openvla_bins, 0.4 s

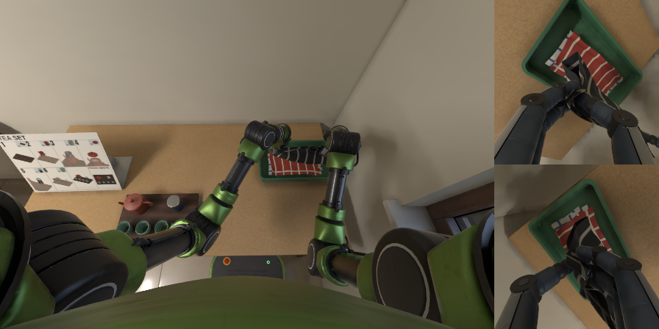R 330 -63 812, 4 28 96, -43 87 -24, 0, tips 0 -5 141, 12 8 145, -12 7 145. L 141 -69 804, 20 29 93, 79 -62 2, 0, tips 0 4 144, 12 -5 148, -12 -4 147. Base. Camera 1655, 0 -48 -88

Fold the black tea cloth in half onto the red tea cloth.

133 131 130 122 136 126 0 128 128 128 128 128 128 128 128 128 131 134 134 123 123 125 0 128 128 128 128 128 128 128 128 128 128 128 128
